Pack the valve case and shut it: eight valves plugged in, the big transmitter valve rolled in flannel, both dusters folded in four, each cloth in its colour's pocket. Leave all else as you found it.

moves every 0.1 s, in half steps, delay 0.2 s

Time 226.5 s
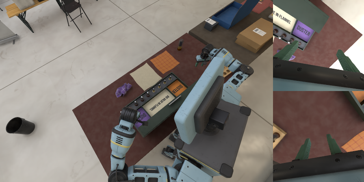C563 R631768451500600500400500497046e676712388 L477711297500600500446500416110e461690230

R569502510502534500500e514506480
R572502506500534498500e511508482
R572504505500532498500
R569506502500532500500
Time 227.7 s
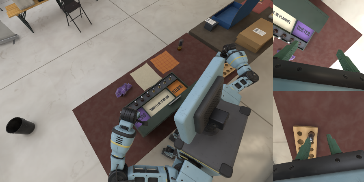C563 R676772454500600500425500566046e683716377 L477711297500600500446500416110e461690230

R537572498502518500500e492532499
R518576499e491528507
R506566501500502498500e489524506
R500552500
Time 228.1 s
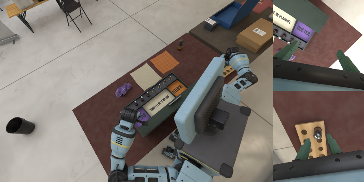C563 R687783453500600500438500579046e682720376 L477711297500600500446500416110e461690229

R500538500
R500520500
hold
hold
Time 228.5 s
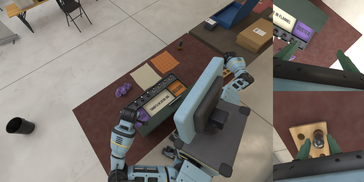C563 R687795453500600500439500579046e680724377 L476711297500600500446500416110e461690230

hold
R500500500500500500495
hold
R500500500500500500495
hold
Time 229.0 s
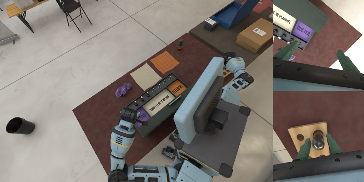C563 R687796453500600500439500579041e680724378 L477711297500600500446500416110e461690230

R500500500500500500495
hold
R500500500500500500495
hold
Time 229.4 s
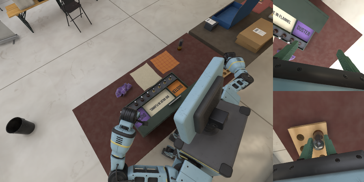C563 R687796453500600500439500579031e680724378 L477711297500600500446500416110e461690230

hold
hold
R500500500500500500495
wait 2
R500490500
R500476500
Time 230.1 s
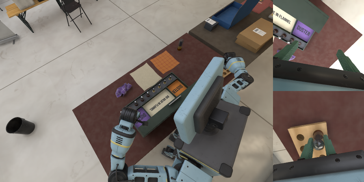C563 R687796453500600500439500579029e680724378 L477711297500600500446500416110e461690230

R500456498
R500438498
R498418500500498500500e513472494
R491406503500494500500e511472498
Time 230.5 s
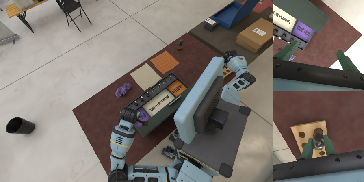C563 R687789453501600501439500579029e681722377 L477711297500600500446500416110e461690230

R475414504500488500500e506476499
R455432504498482500500e501480506
R444460506498474500500e496488510
R442482506500468500500e496494510
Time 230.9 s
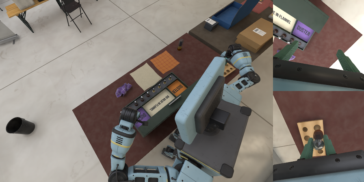C563 R682769453501600501432500574029e683715376 L477711297500600500446500416110e461690230

R440494504500466500500e494500513
R436492505500466502500
R434496505498466502500
R430496504500466500500
